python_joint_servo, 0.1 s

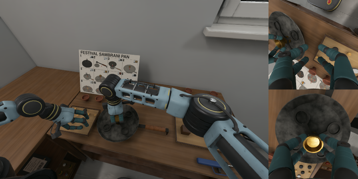R joints 81 -15 -90 68 81 -89 -119, 393 162 96, 0 0 -100, -93 -38 0, 29, tips 19 -23 130, 19 22 131, -19 24 131, -19 -24 131. L joints 66 113 -85 139 100 -48 -50, 325 314 106, 26 -38 -89, -31 84 -45, 23, tips 19 19 131, 19 -20 131, -19 -19 131, -19 20 131. Torso joints 640. Base. Head 12 45. Camera 133 20 583, 69 15 -71, 21 -98 0
right.servo_j([1.412, -0.261, -1.568, 1.178, 1.414, -1.552, -2.085])
right.gripper.move(0.029)
right.move_thumb(0.019, -0.023, 0.130)
right.move_index(0.019, 0.022, 0.131)
right.move_middle(-0.019, 0.024, 0.131)
right.move_ring(-0.019, -0.024, 0.131)
left.servo_j([1.149, 1.979, -1.491, 2.419, 1.740, -0.837, -0.874])
left.gripper.move(0.023)
left.move_thumb(0.019, 0.019, 0.131)
left.move_index(0.019, -0.020, 0.131)
left.move_middle(-0.019, -0.019, 0.131)
left.move_ring(-0.019, 0.020, 0.131)
torso.move(0.640)
base.move(0.000, 0.000, 0.000)
head.move(0.210, 0.784)

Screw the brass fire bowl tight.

right.servo_j([1.403, -0.260, -1.554, 1.178, 1.401, -1.562, -1.477])
right.gripper.move(0.014)
right.move_thumb(0.018, -0.008, 0.125)
right.move_index(0.019, 0.000, 0.122)
right.move_middle(-0.019, -0.001, 0.121)
right.move_ring(-0.019, 0.001, 0.121)
left.servo_j([1.149, 1.979, -1.491, 2.420, 1.739, -0.837, -0.874])
left.move_middle(-0.019, -0.020, 0.131)
